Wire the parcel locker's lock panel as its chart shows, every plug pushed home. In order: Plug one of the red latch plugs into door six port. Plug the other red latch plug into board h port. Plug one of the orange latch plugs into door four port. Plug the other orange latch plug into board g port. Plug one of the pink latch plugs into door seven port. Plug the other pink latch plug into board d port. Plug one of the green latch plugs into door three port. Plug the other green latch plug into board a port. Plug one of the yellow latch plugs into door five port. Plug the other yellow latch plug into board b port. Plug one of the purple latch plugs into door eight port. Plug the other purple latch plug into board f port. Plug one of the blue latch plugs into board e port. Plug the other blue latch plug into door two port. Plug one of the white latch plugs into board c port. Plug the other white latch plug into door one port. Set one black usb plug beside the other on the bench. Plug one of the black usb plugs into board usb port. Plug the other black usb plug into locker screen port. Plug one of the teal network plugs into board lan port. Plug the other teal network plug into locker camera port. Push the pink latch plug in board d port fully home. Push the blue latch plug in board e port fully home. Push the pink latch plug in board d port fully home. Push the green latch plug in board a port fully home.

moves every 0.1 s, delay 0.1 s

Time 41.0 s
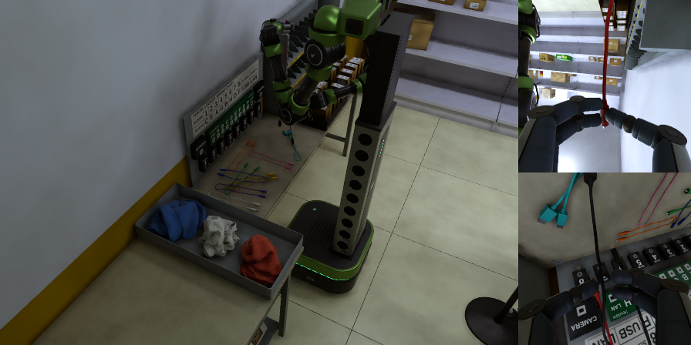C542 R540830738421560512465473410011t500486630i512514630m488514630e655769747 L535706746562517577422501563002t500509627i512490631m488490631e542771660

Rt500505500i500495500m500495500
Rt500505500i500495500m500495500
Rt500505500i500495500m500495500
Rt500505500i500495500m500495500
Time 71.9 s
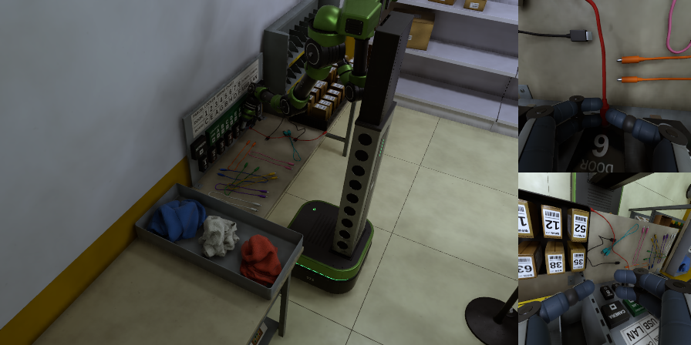C542 R581791780469588464479457412024t500479629i512520631m488520631e625776715 L488851738498598519443514419009t500513628i512487630m488487630e543767671

Lt500510503i500492501m500491501
Lt500506501m500495500
Lt500502500i500498500m500498500
hold
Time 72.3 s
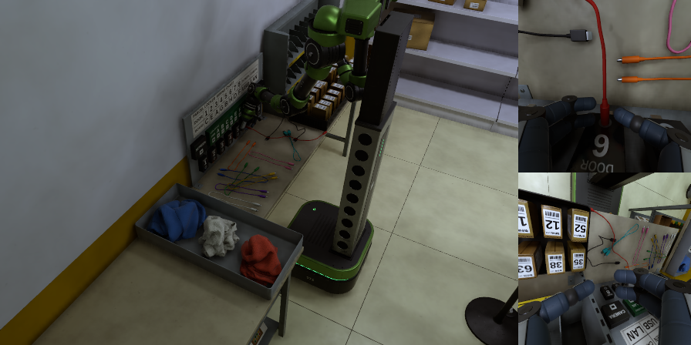C542 R581791780469588464479457412024t500479629i512520631m488520631e625776715 L488851738498598519443514419023t500521630i512481631m488481631e543767671

L503494497
L506486493
L517481489502502500500
L531481484504507501500
L549488483505518501500t500499500i500501500m500501500
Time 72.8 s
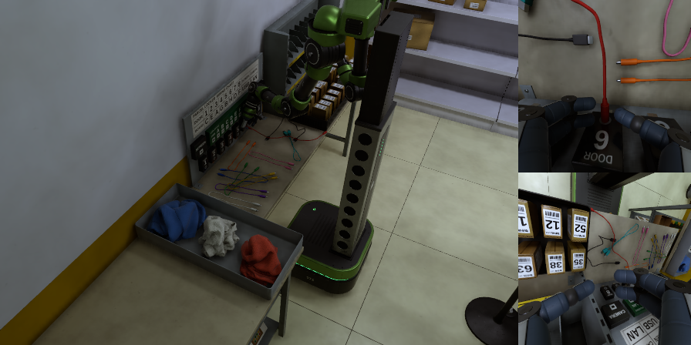C542 R581791780469588464479457412024t500479629i512520631m488520631e625776715 L491847736498598520442515420023t500521629i512481631m488481631e547771665

L564496487504530500500t500495497i500504498m500504498
L572503493503541499500t500498499i500501499m500501499
L574507498501548499500t500494497i500504498m500505498
L572508501500552500500t500500501i500500501m500500501
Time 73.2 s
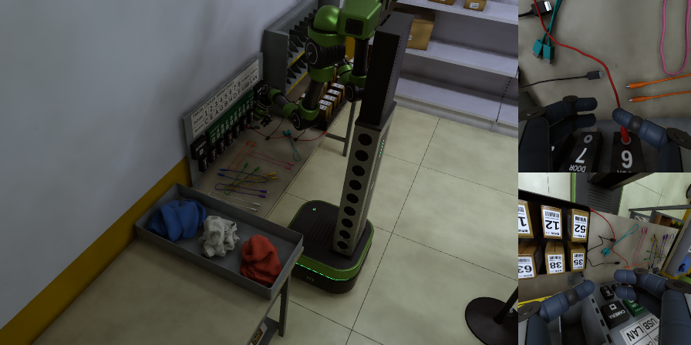C542 R581791780469588464479457412024t500479629i512520631m488520631e625776715 L512845733506597523419518444018t500518628i512483629m488483629e559776650

L570509502499553502500t500496498i500504499m500504499
L567508503498553503500t500501502i500500501m500500501
L566508502498553504500t500499500i500501500m500501500
L565508503498553505500t500502502i500499501m500499501
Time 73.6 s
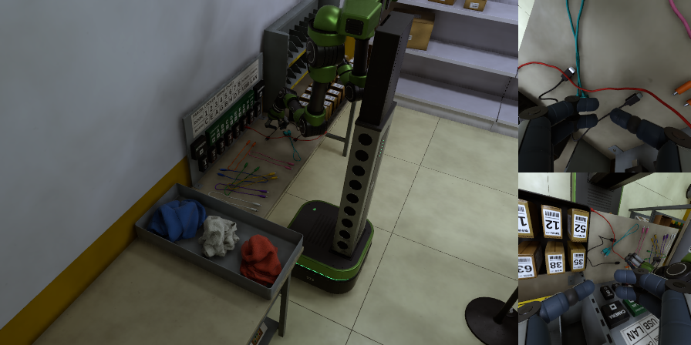C542 R581791780469588464479457412024t500479629i512520631m488520631e624776716 L535848734515598514401515500013t500515628i512485629m488485629e563778642

L565509503499553507500i500499501m500499501
L566509503499553508500
L568509503500552508500
L568510502499549508500
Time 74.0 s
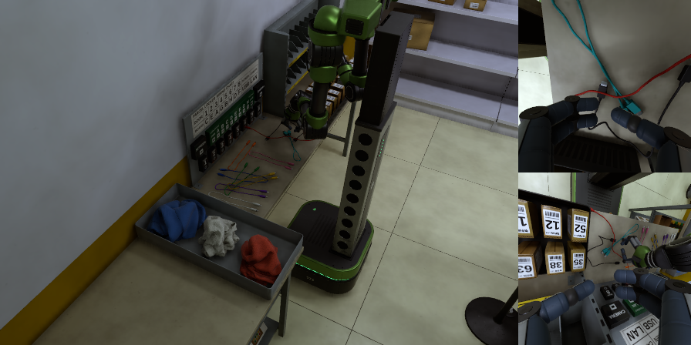C542 R581791780469588464479457412024t500479629i512520631m488520631e624776716 L556851735512599503417508556015t500517629i512484630m488484630e565778638

L564512502499543507500
L553514501499533505500
L538517501499521503500
L523516500500512501500
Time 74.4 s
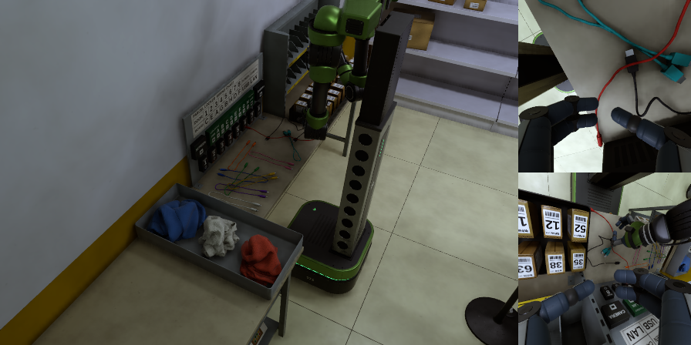C542 R581791780469588464479457412024t500479629i512520631m488520631e625776716 L576855735504600498451504587015t500517629i512484630m488484630e566778639

L511511500500505500500
hold
hold
hold
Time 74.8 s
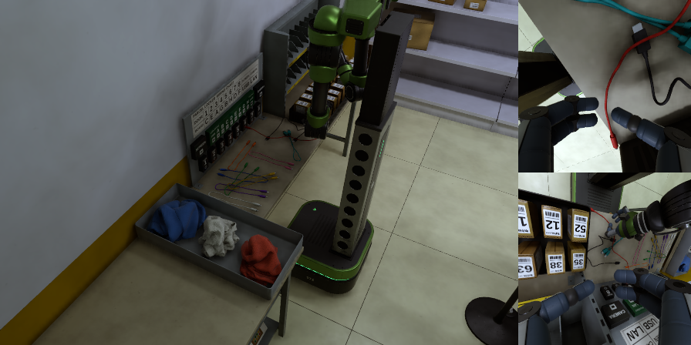C542 R581791780469588464479457412024t500479629i512520631m488520631e625776716 L580859736503600497457504590015t500517629i512484630m488484630e567778641

hold
L500508499
L500517499
L500523499
L500523499
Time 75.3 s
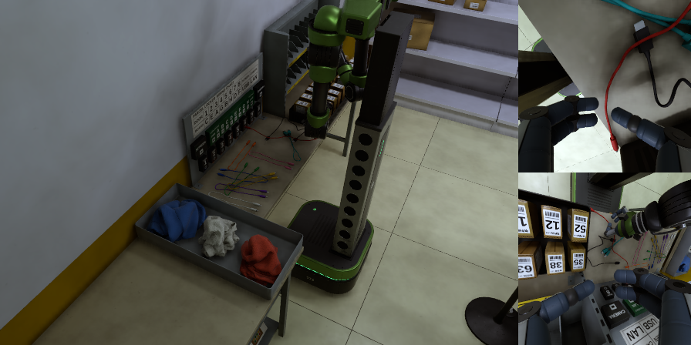C542 R581791780469588464479457412024t500479629i512520631m488520631e625776716 L580863735503600497457504590015t500517629i512484630m488484630e567778642

L500520499
L500516499
L500511499
L500507499501500500500
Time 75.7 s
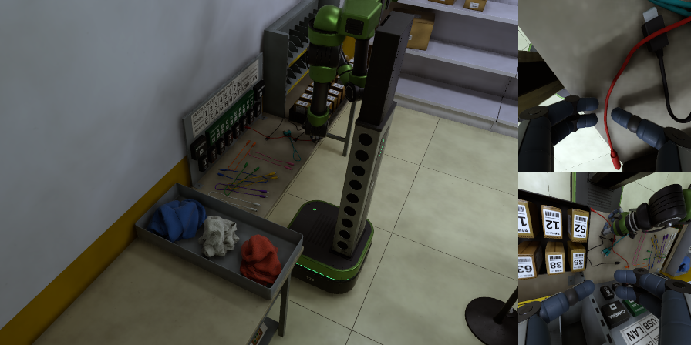C542 R581791780469588464479457412024t500479629i512520631m488520631e625776716 L580869735503600497457504590015t500517629i512484630m488484630e567777645

Lt500501501
hold
hold
Lt500498502i500505500m500505500
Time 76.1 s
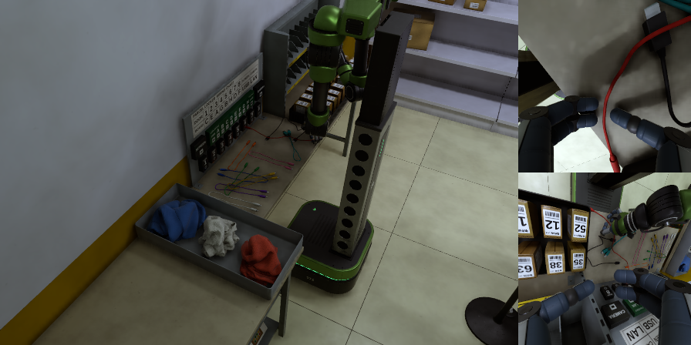C542 R581791780469588464479457412024t500479629i512520631m488520631e625776716 L579869736503600498457503590014t500515628i512484630m488484630e567777644

Lt500497502
Lm500505500
Lt500497502i500505500m500505500
Lt500497501i500505500m500505500
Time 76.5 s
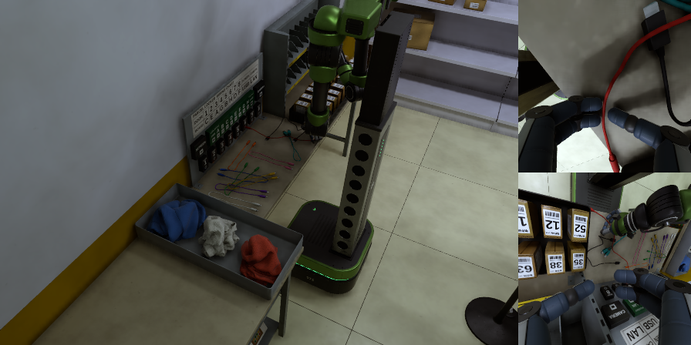C542 R581791780469588464479457412024t500479629i512520631m488520631e625776716 L579869736503600499457503590005t500512628i512489630m488490631e567777645

Lt500497501i500505500m500505500
Lt500497501i500505500m500505500
Lt500497502i500505500m500505500
Li500505500m500505500
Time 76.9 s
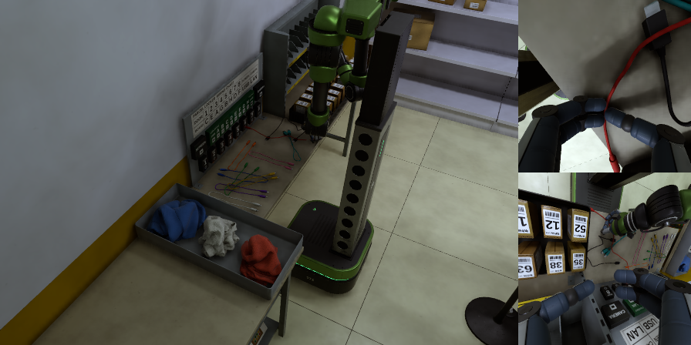C542 R581791780469588464479457412024t500479629i512520631m488520631e625776716 L580869736503600498457503590000t500508628i512494631m488494631e567777645

Lt500497501i500505500m500506499
Lt500499500i500502499m500503499
Lt500495497i500505497m500506496
Lt500491494i500508494m500508494
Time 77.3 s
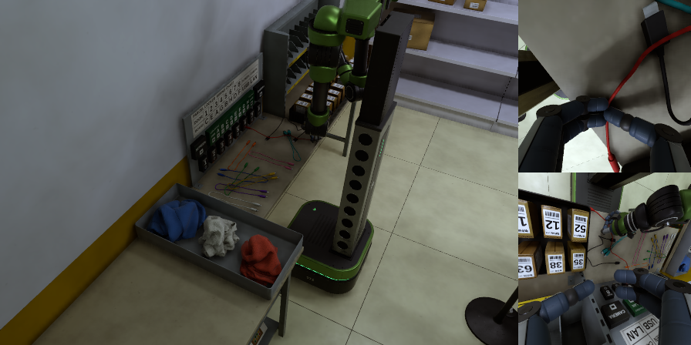C542 R581791780469588464479457412024t500479629i512520631m488520631e625776716 L580869736503600498457503590000t500507628i512496631m488497631e567777645

Lt500489494i500509495m500509494
Lt500490494i500508495
hold
hold
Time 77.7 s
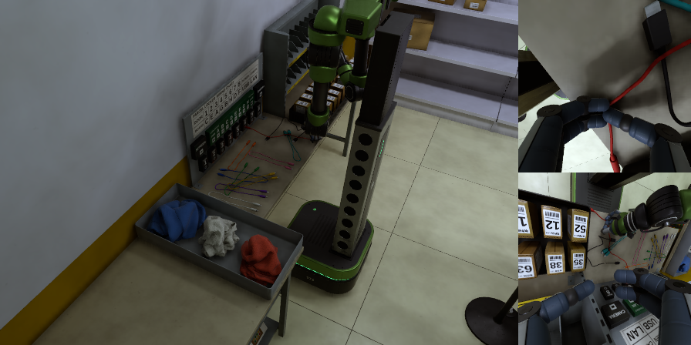C542 R581791780469588464479457412024t500479629i512520631m488520631e625776716 L580870736503600498457503590000t500507628i512497630m488497630e567777645

hold
L500501498
L500498499
L497494497
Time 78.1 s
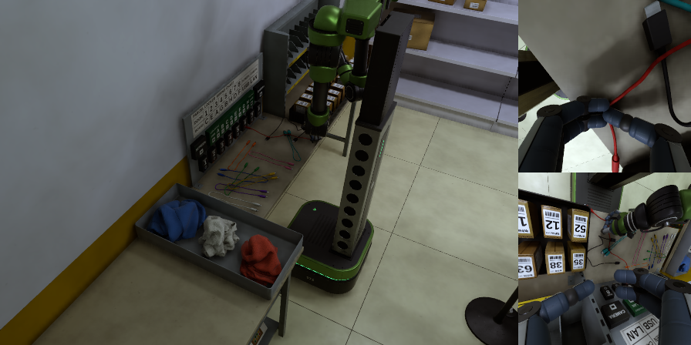C542 R581791780469588464479457412024t500479629i512520631m488520631e625776716 L580870736503600498457503590000t500507628i512497630m488497630e567777645

L493491493
L485489488
L478491482
L473493479
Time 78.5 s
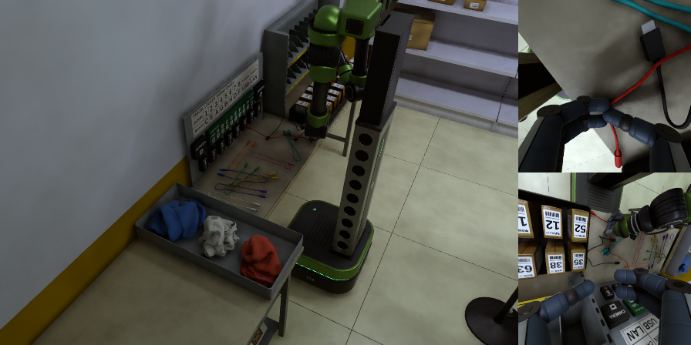C542 R581791780469588464480457412024t500479629i512520631m488520631e624776716 L576867733503600498457503590000t500507628i512497630m488497630e566778640

L470497476
L470500476
L471504477
L476507481
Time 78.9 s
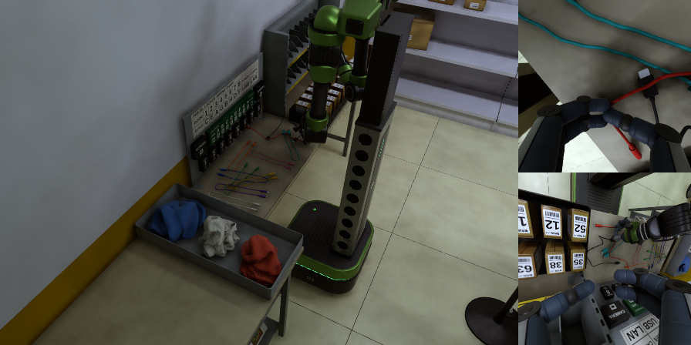C542 R581791780469588464479457412024t500479629i512520631m488520631e624776716 L566866725504600498457503590000t500507628i512497630m488498630e565778631

L482509486
L490507491
hold
hold
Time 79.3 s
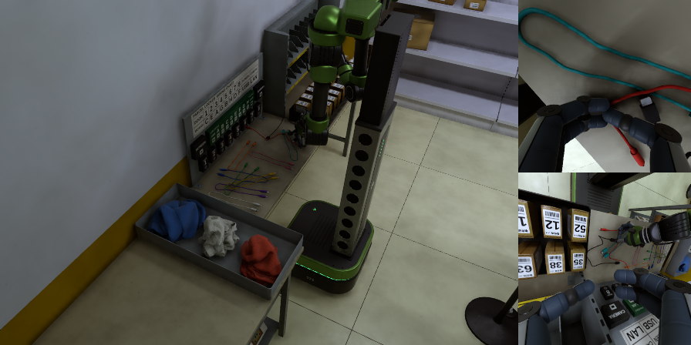C542 R581791780469588464479457412024t500479629i512520631m488520631e625776716 L561869722503600498457503590000t500507628i512497630m488498630e565778628

hold
hold
Lt500494495i500505496m500504496
Lt500506500i500492500m500492500
Lt500516501i500481500m500482500
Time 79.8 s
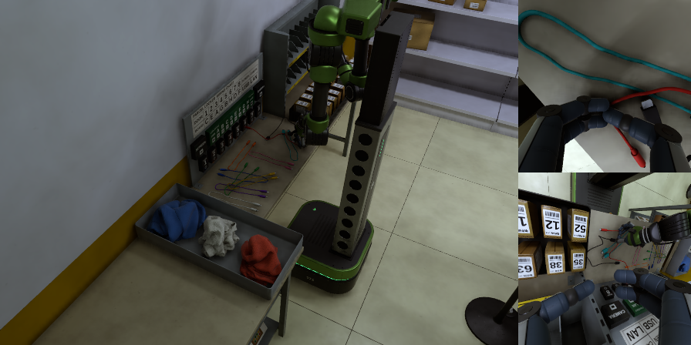C542 R581791780469588464479457412024t500479629i512520631m488520631e625776716 L561869722503600498457503590000t500507627i512496630m488497630e565778628

Lt500521503i500476501m500477501
Lt500520502i500479501m500481501
Lm500486500
Lt500507500m500492500
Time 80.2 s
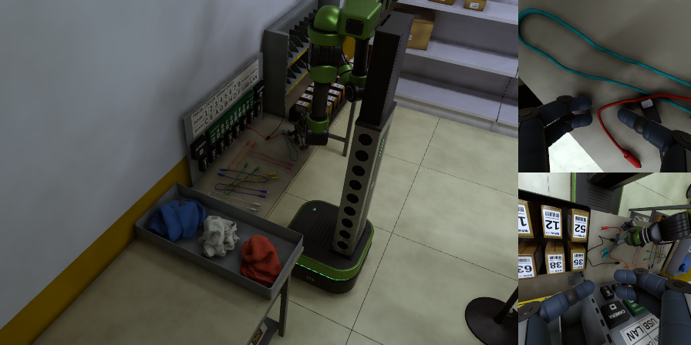C542 R581791780469588464479457412024t500479629i512520631m488520631e625776716 L561869722503600498457503590038t500529630i512472631m488475631e565778628

Lt500504500
hold
Lt500502500
L500497499
L500492500
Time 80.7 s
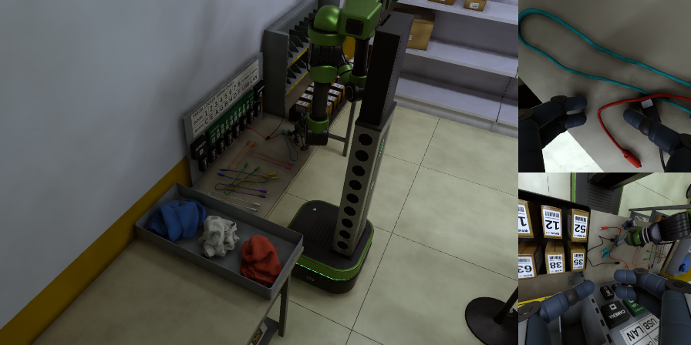C542 R581791780469588464479457412024t500479629i512520631m488520631e625776716 L561869722503600498457503590045t500532629i512470631m488470631e565778628

L500486500t500499500
L500480500
L500476499
L500474499t500499500
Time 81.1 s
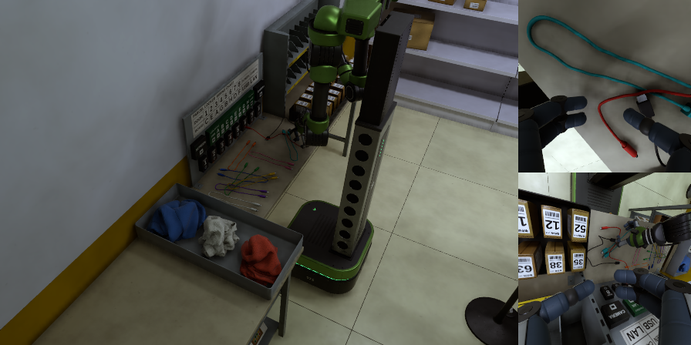C542 R581791780469588464479457412024t500479629i512520631m488520631e625776716 L561863722503600498457503590045t500532629i512470631m488470631e565778626

L501478499
hold
hold
L500498499
